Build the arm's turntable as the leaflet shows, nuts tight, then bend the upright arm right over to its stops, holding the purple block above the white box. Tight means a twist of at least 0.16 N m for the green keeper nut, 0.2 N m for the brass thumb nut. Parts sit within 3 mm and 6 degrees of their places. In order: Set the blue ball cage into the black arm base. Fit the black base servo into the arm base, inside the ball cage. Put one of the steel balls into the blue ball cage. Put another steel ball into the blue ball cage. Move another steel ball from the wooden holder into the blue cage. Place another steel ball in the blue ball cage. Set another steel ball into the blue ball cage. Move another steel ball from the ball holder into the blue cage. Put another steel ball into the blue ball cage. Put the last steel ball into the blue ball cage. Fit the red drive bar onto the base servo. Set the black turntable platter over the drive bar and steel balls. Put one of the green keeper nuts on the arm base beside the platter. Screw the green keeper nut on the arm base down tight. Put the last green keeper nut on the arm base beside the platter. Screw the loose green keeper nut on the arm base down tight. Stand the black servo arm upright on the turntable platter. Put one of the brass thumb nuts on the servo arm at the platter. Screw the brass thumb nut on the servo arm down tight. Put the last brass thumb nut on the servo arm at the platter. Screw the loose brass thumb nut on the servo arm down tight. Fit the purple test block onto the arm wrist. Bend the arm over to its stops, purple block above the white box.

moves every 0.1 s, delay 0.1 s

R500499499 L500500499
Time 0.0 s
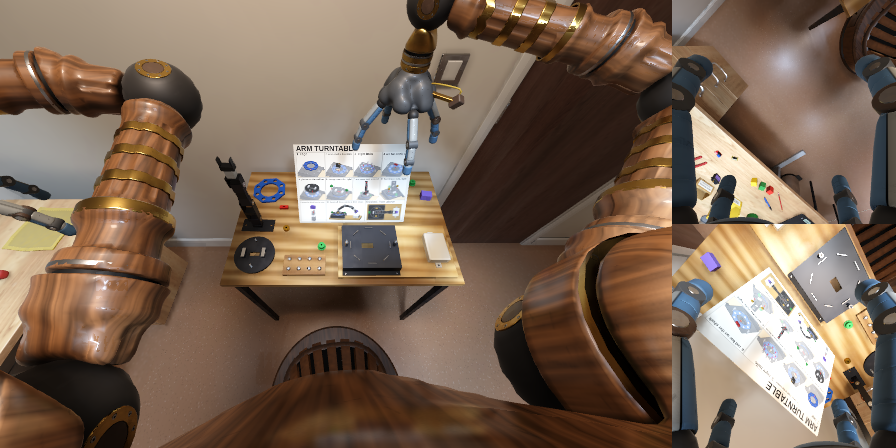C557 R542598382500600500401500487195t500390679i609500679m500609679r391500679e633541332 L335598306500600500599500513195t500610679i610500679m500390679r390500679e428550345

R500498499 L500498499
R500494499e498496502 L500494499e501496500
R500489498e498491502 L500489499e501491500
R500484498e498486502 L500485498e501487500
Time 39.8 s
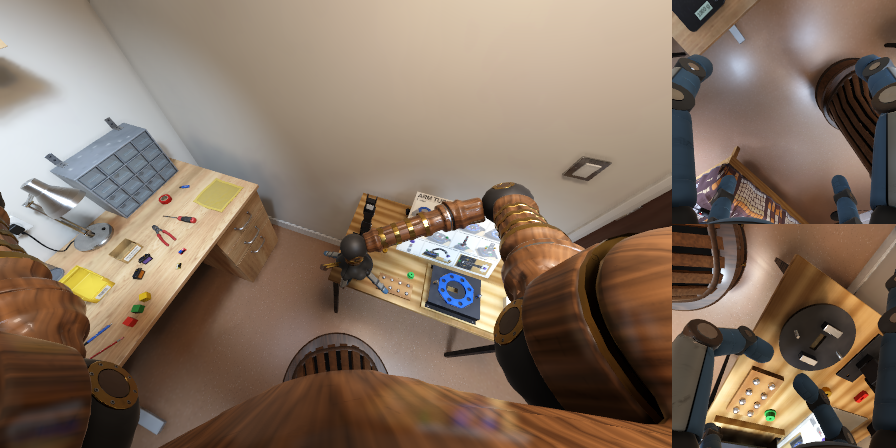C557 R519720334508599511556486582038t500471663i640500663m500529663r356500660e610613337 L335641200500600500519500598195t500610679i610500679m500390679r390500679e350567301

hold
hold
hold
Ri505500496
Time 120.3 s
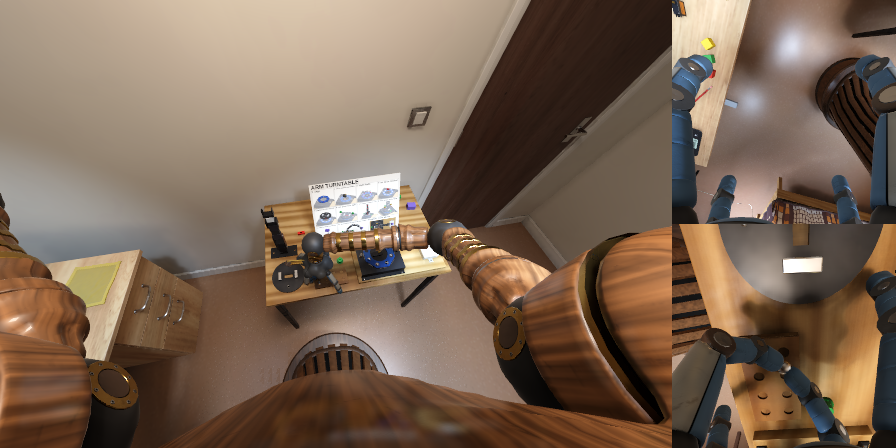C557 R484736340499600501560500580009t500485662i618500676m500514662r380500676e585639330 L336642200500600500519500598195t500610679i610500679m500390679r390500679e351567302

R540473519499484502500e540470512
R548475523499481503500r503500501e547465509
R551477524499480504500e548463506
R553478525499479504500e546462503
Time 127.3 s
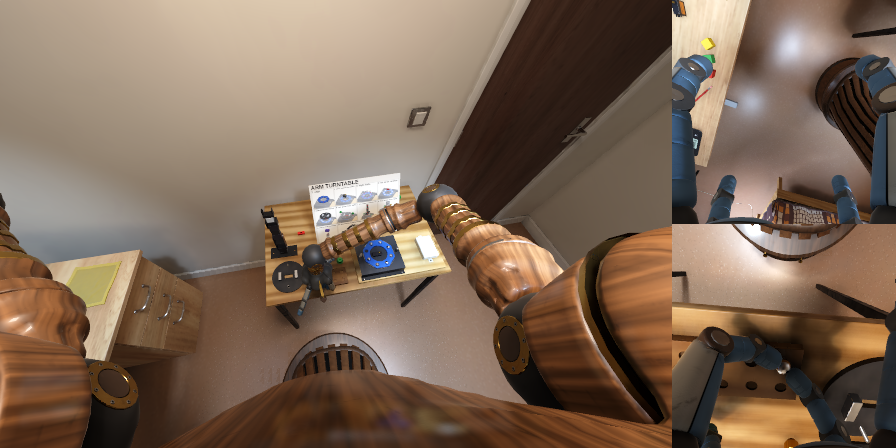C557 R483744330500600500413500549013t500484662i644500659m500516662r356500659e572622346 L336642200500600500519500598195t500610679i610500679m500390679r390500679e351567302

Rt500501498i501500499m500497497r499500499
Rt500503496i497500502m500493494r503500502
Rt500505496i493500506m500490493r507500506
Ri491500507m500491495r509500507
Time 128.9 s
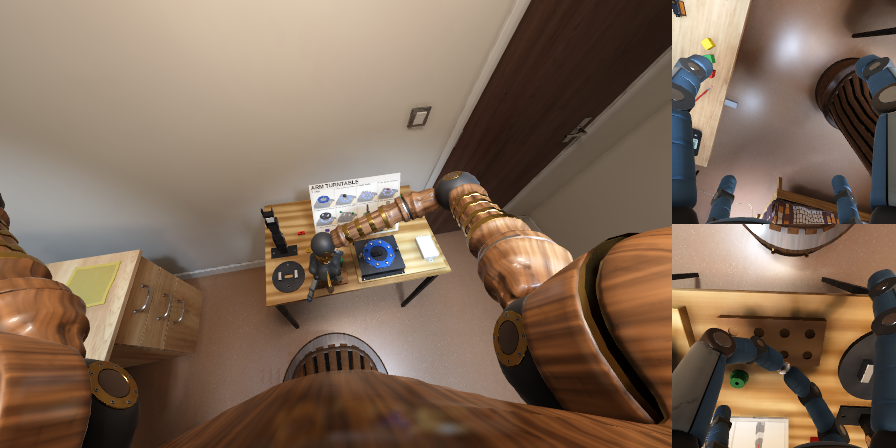C557 R494729337501600502416500555009t500485662i621500675m500514662r379500675e583614348 L336642200500600500519500598195t500610679i610500679m500390679r390500679e351567302

R546481528501508498500e539477498
R547482529501509498500e538477495
R547484529502509498500e536478493
R546487529502509498500e534480492
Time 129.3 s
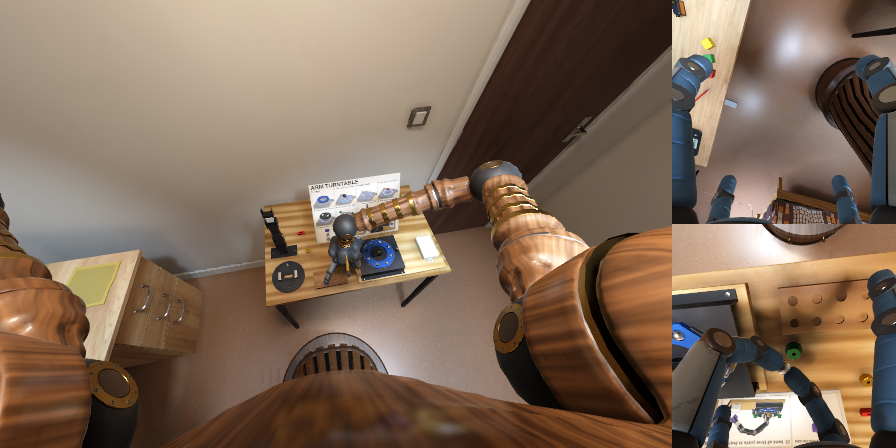C557 R516721351503600504425500567009t500485662i621500675m500514662r379500675e605601346 L336642200500600500519500598195t500610679i610500679m500390679r390500679e350567301

R545492527501508499500e530485490
R541498525501507499500e525488490
R533508520502506498500e515497492
R523517514502505499500e506506494
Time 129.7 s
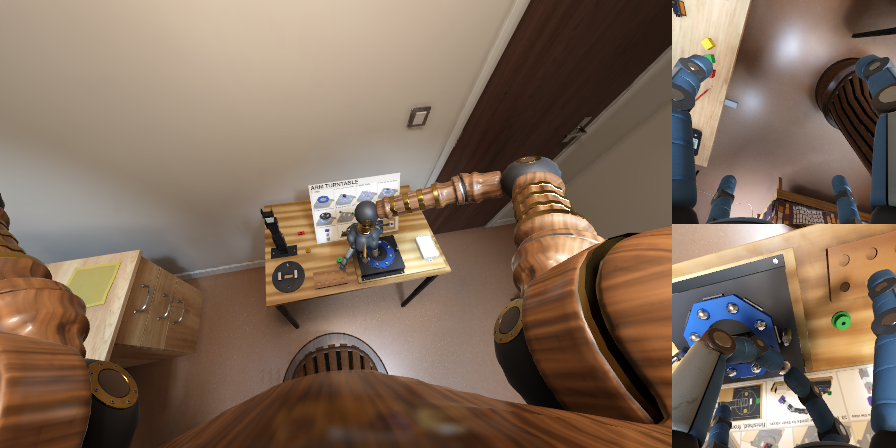C557 R533720362506600505433500574009t500485662i621500675m500514662r379500675e617596342 L335642200500600500519500598195t500610679i610500679m500390679r390500679e350567301

R512522507
R505524502
R502521499
R501515499
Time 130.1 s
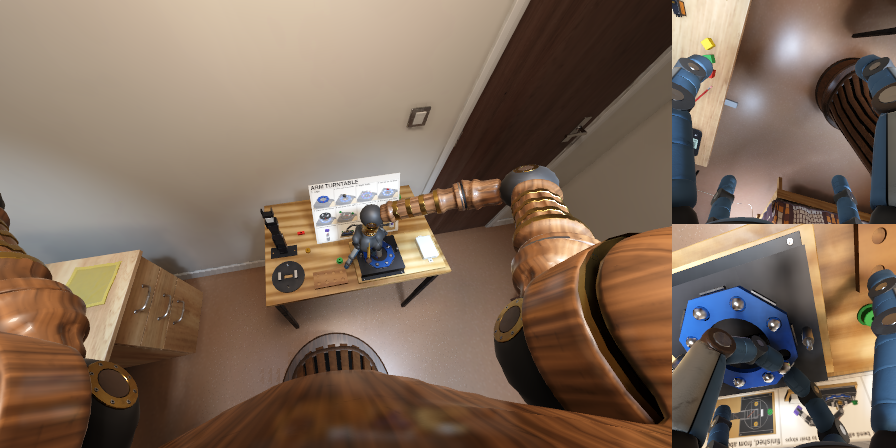C557 R536730364506600506435500576009t500485662i621500675m500514662r379500675e616602339 L335642200500600500519500598195t500610679i610500679m500390679r390500679e350567301

R501507499
hold
hold
hold
Rt500503498m500496498
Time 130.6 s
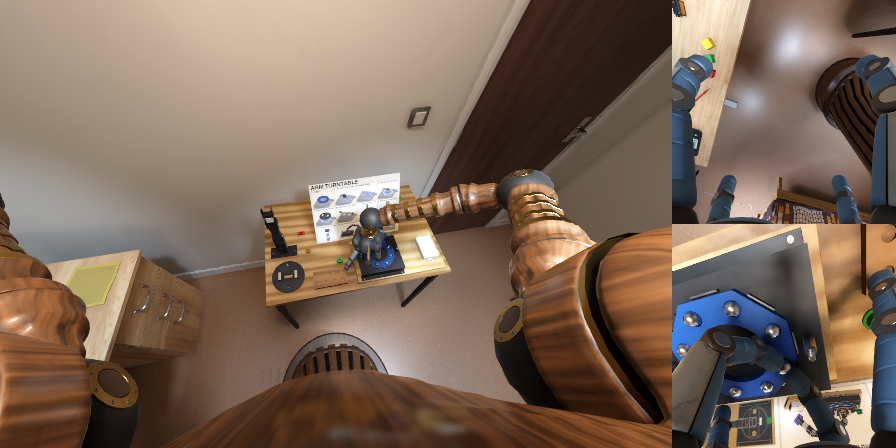C557 R536732364506600506435500576009t500485662i621500675m500514662r379500675e616603339 L336642200500600500519500598195t500610679i610500679m500390679r390500679e350567301

Rt500500499m500499500
Rt500499500m500501500
Rt500498500m500502499
Rt500498500m500502499
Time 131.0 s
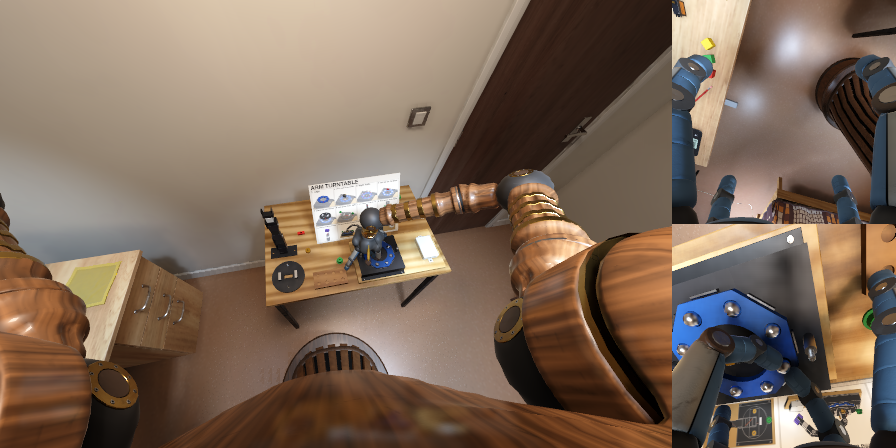C557 R536732364506600506435499576012t500484662i621500675m500515662r379500675e616603339 L336642200500600500519500598195t500610679i610500679m500390679r390500679e350567301

Rt500495500i506500497m500505500r494500497
Ri514500491m500505501r486500491
Rt500497501i517500488m500504501
Ri514500489r489500492
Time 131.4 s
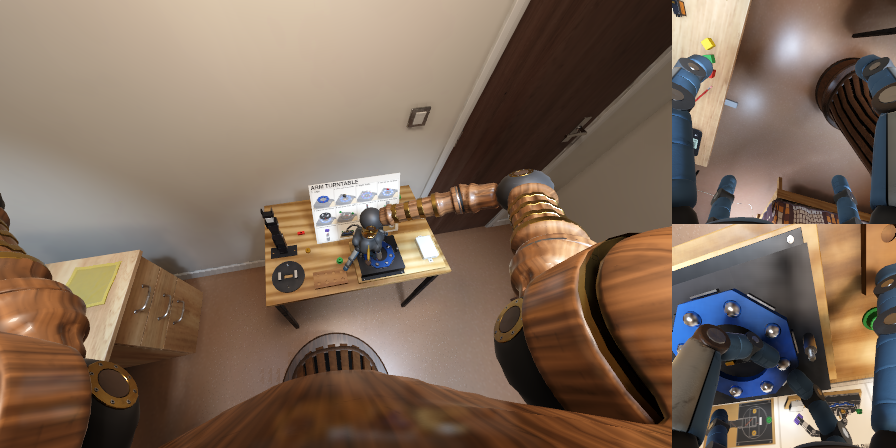C557 R536732364506600506435499576022t500479662i633500668m500520662r368500669e616603339 L336642200500600500519500598195t500610679i610500679m500390679r390500679e350567301

Ri512500491r488500490
R501497499i508500494r489500491
R501490499i505500496m500501500
R500483499
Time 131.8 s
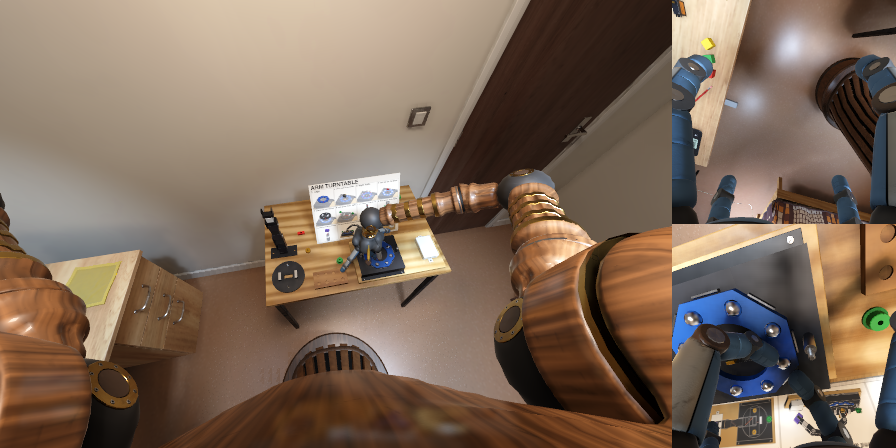C557 R536731364506600506435499576023t500479663i645500659m500521663r357500660e616603339 L336642200500600500519500598195t500610679i610500679m500390679r390500679e350567301

R498477498e501484506
R488478494i502500498r499500499
R473483489
R460491483
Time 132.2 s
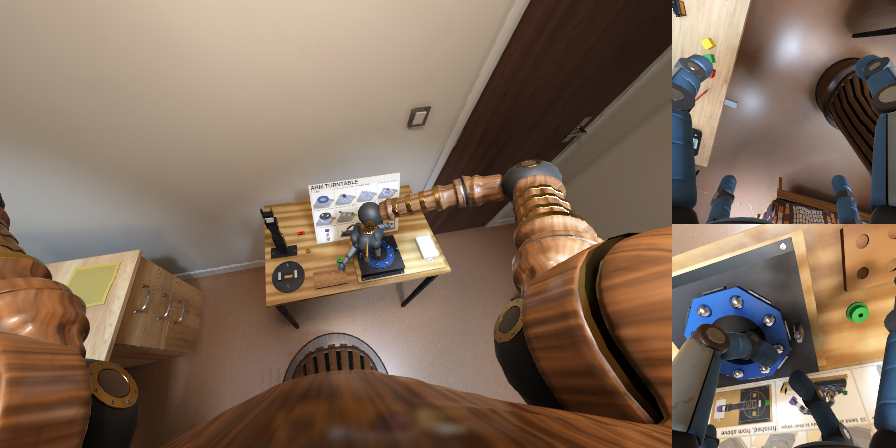C557 R532722363506600506435499576024t500478663i644500659m500522663r354500658e616598341 L335642200500600500519500598195t500610679i610500679m500390679r390500679e350567301

R449496479e461515515
R444499476e453517516
R443501476e450519513
R444503476e449520510
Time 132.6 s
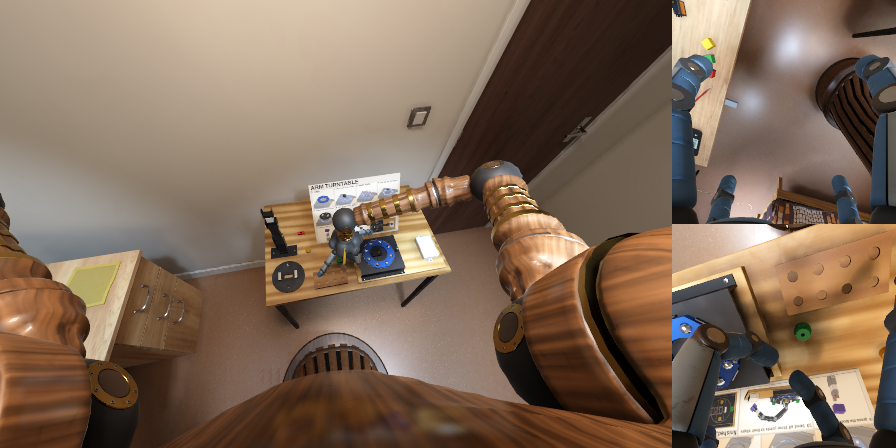C557 R507721353506600506435500576024t500478663i644500659m500522663r354500657e596606348 L336642200500600500519500598195t500610679i610500679m500390679r390500679e351567301

R444503476e447520507
R444504476e446519504
R444504477e445517501
R445504477e446516499
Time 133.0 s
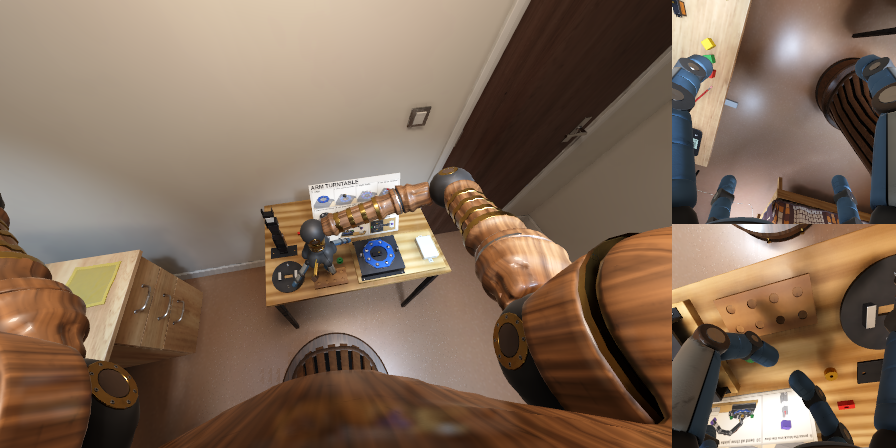C557 R481723343507600506435500576024t500478663i644500659m500522663r354500657e573614350 L336642200500600500519500598195t500610679i610500679m500390679r390500679e351567301

R448503477e448514496
R456503481500500501500e456511495
R469502486e467507495
R482501492
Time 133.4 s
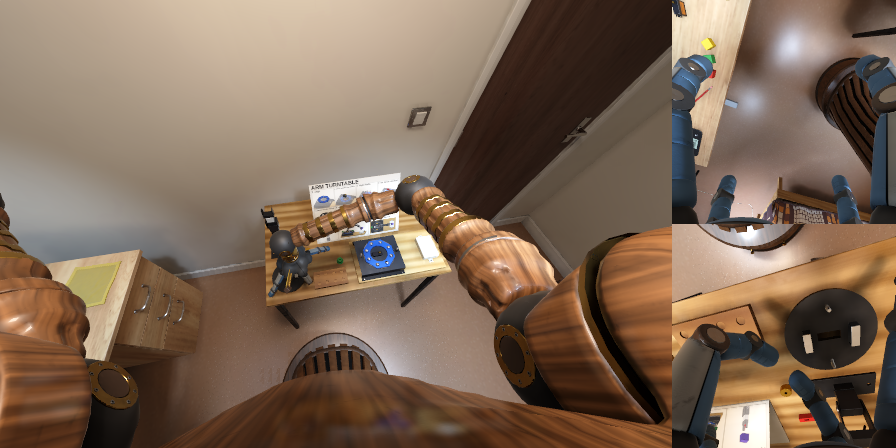C557 R463724335507600505435501576024t500478663i644500659m500522663r354500657e557617349 L336642200500600500519500598195t500610679i610500679m500390679r390500679e351567302

R494499496
R500499499
hold
hold
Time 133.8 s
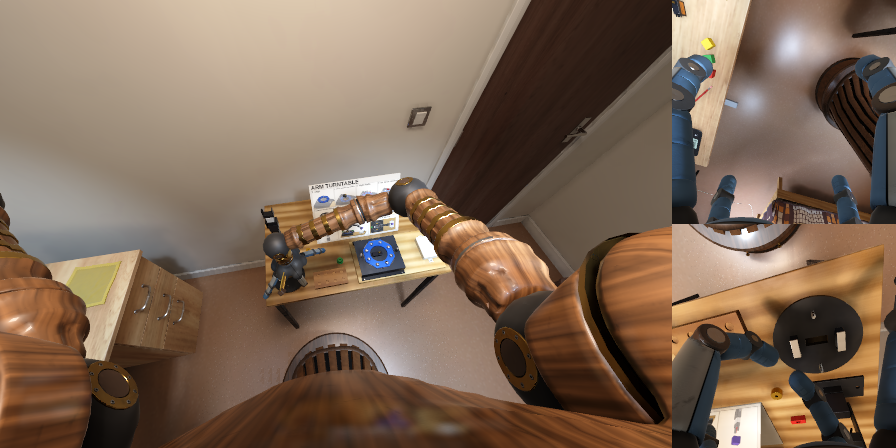C557 R460724334506600506435500576024t500478663i644500659m500522663r354500657e552619348 L336642200500600500519500598195t500610679i610500679m500390679r390500679e351567302

B500499503
B501495513
B503489526
B505484540
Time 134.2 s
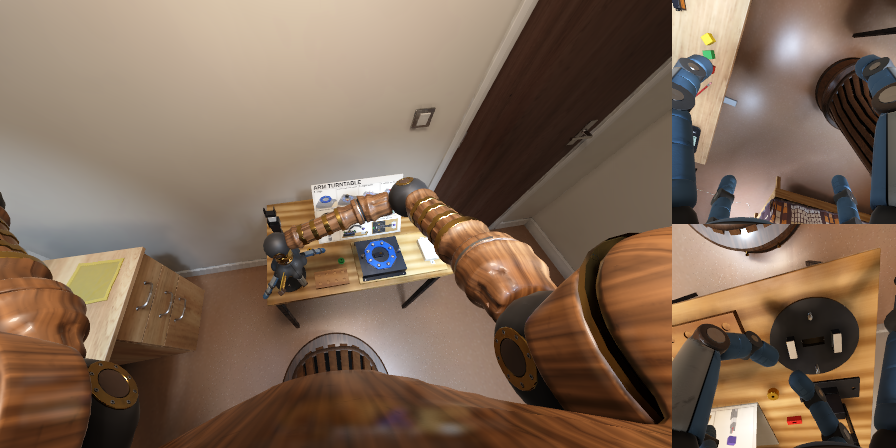C557 R461724334506600506435500576024t500478663i644500659m500522663r354500657e553619348 L336642200501600500519500598195t500610679i610500679m500390679r390500679e352567302

B507479551
B508476561
B509473568
B509472572
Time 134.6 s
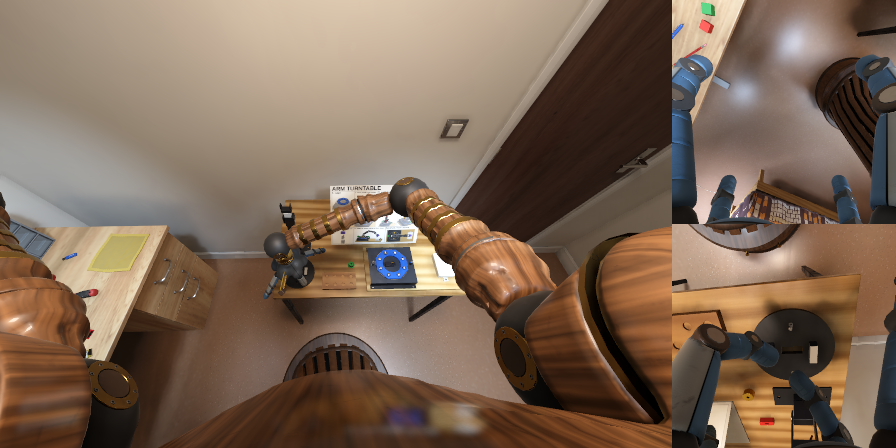C557 R460724334506600506435500576024t500478663i644500659m500522663r354500657e553619348 L336642200500600500519500598195t500610679i610500679m500390679r390500679e351567302

B509471573
B509472571
B509474566
B508477558
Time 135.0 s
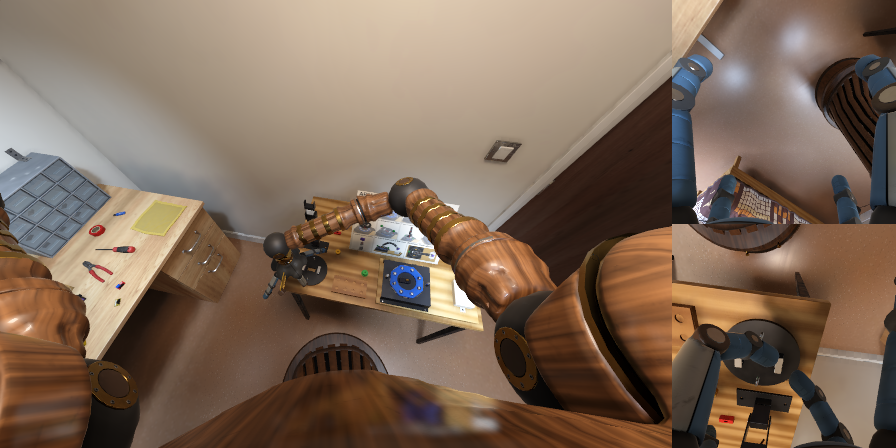C557 R460724334506600506435500576024t500478663i644500659m500522663r354500657e552619348 L336642201500600501519499598195t500610679i610500679m500390679r390500679e351567302

B506481549
B504486537
B503491523
B501496510
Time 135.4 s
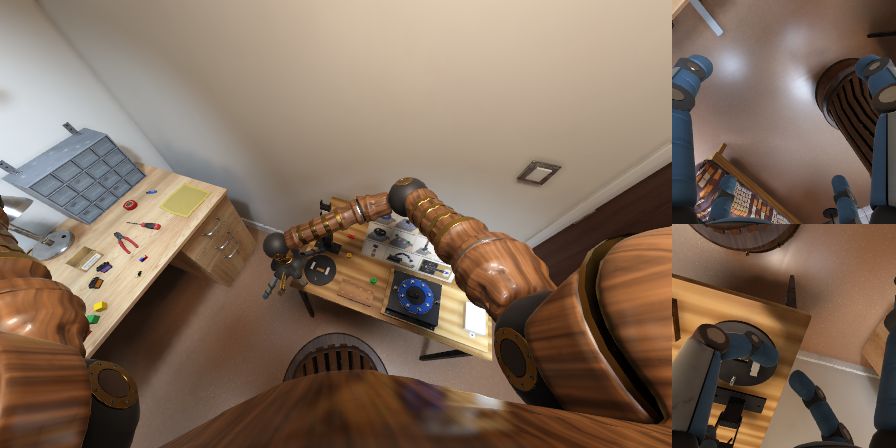C557 R460724334506600506435500576024t500478663i644500659m500522663r354500657e552619348 L336642200500600501519499598195t500610679i610500679m500390679r390500679e350567301

hold
hold
hold
hold
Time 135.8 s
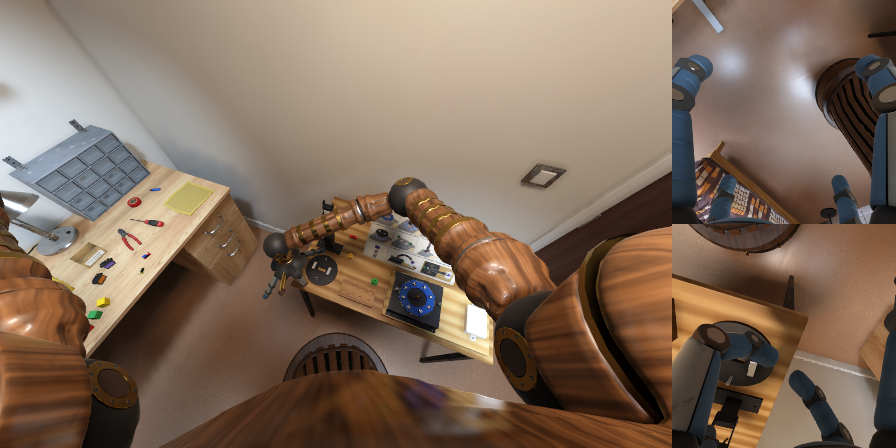C557 R460724334506600506435500576024t500478663i644500659m500522663r354500657e553619348 L336642200500600500519500598195t500610679i610500679m500390679r390500679e351567302

Rt500499500m500500501
Rt500489508i498500502m500511508r505500504
Rt500465517i486500510m500532516r516500512
Rt500438518i474500516m500567518r528500518
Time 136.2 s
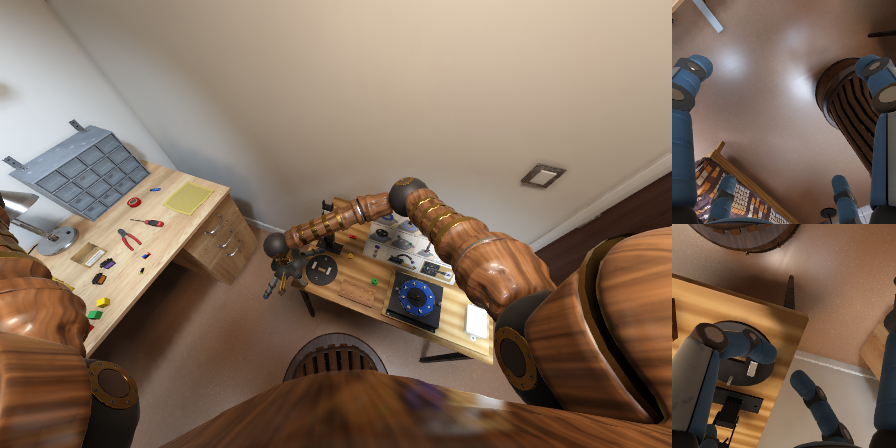C557 R460724334506600506435500576050t500464673i639500663m500534671r360500662e552619348 L336642200500600500519500598195t500610679i610500679m500390679r390500679e351567302

Rt500432508i473500515m500568509r530500517
Rt500453499m500555499
Rt500473495i490500503m500528495
Rt500489497
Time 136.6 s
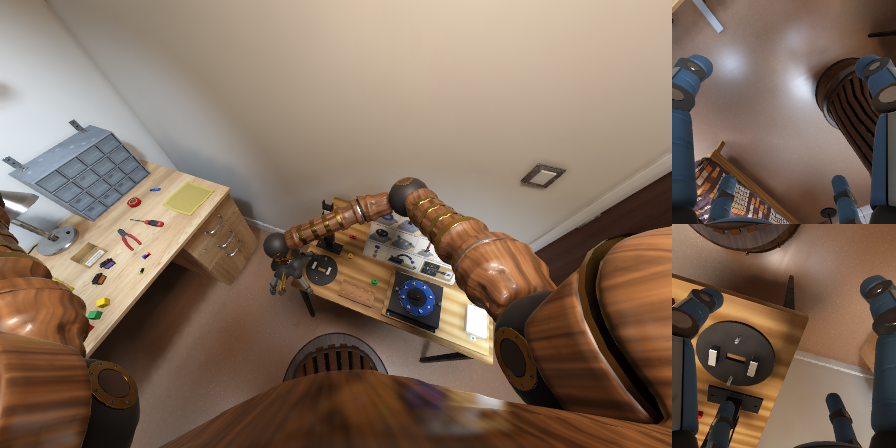C557 R460724334506600506435500576191t500395680i612500678m500606680r389500678e552619348 L336642200500600500519500598195t500610679i610500679m500390679r390500679e351567302

hold
Rt500503500i500500499m500500499r500500499
Rt500520506i485500505m500484505r515500505
Rt500525507i484500505r516500505
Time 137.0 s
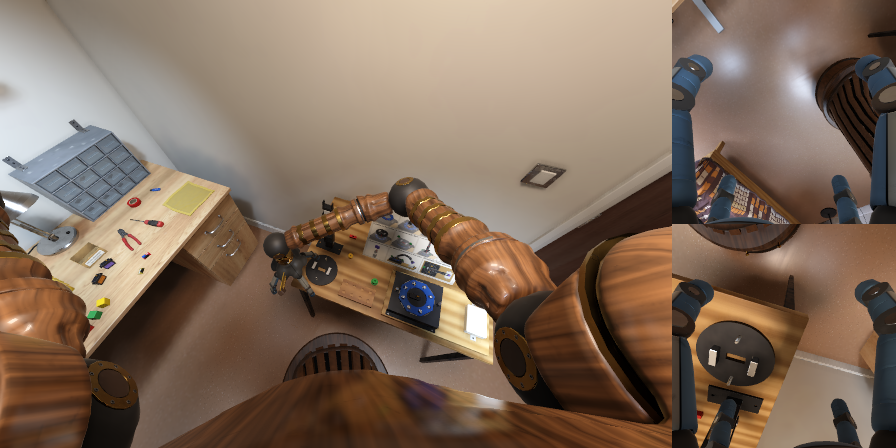C557 R460724334506600506435500576189t500397681i607500680m500605680r393500680e552619348 L336642200500600500519500598195t500610679i610500679m500390679r390500679e351567302

Rt500525506i484500504m500484504r516500504
Rt500527503i483500503m500483503r517500503
Rt500532499i483500503m500483503r517500503
Rt500533496i483500502m500483502r517500502
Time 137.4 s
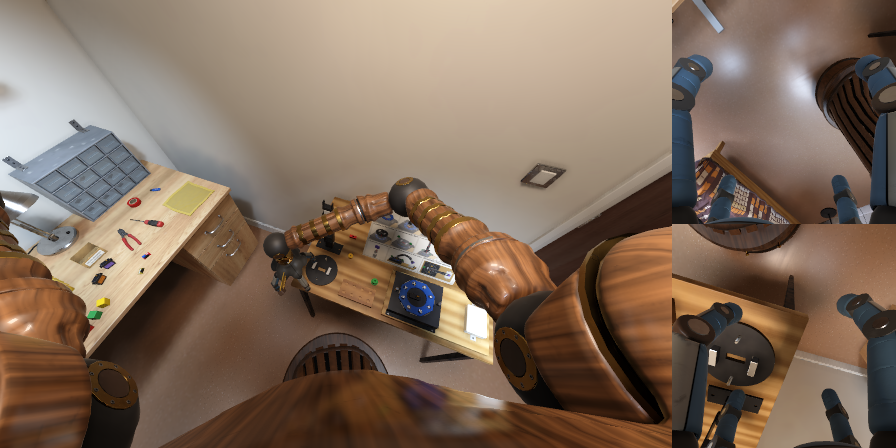C557 R460724334506600506435500576129t500435687i584500685m500583685r415500685e552619348 L336642200500600500519500598195t500610679i610500679m500390679r390500679e351567302

Rt500532492i483500501m500483501r517500501
Rt500531489i483500500m500483500r517500500
Rt500529486i483500499m500483499r517500499
Rt500524488i484500499m500483499r517500499
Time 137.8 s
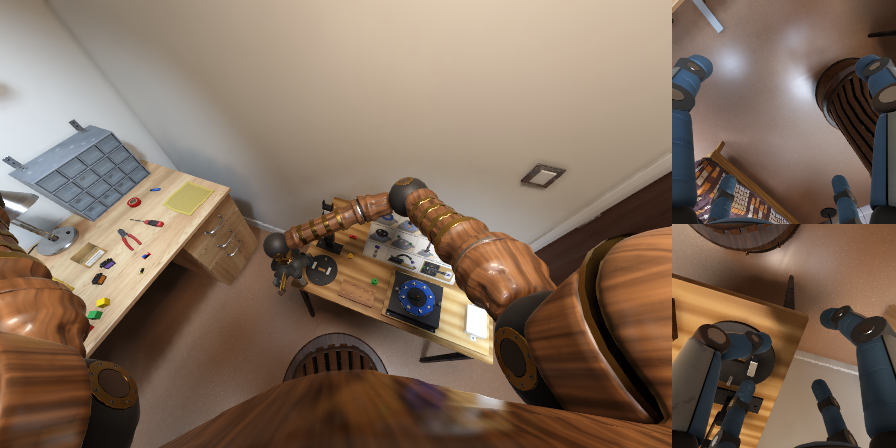C557 R460724334506600506435500576066t500477674i563500686m500563686r436500686e552619348 L336642200500600500519500598195t500610679i610500679m500390679r390500679e351567302

Rt500519490i484500498m500484498r516500498
Rt500516492i484500497m500484497r516500497
R502499500t500516491i484500496m500484496r516500496
R510495502t500515491i486500497m500484496r514500497
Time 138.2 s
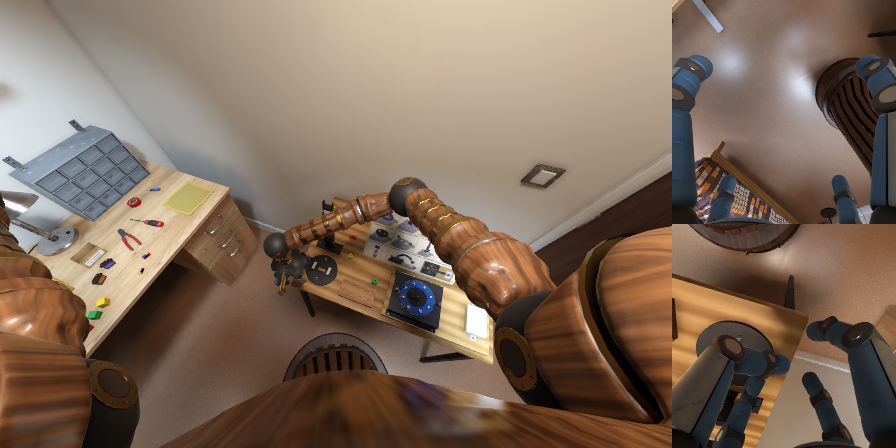C557 R460724334506600506435500576028t500498663i546500683m500545683r453500683e552619348 L336642200500600500519500598195t500610679i610500679m500390679r390500679e351567302

R520490505500501500500t500517483i488500497m500485495r512500498
R534487509499502499500t500517482i489500497m500485494r511500498e530490506
R546485513498503499500t500516482i491500498m500485494r509500498e540486507
R553484516499503499500t500514481m500486493e548484505
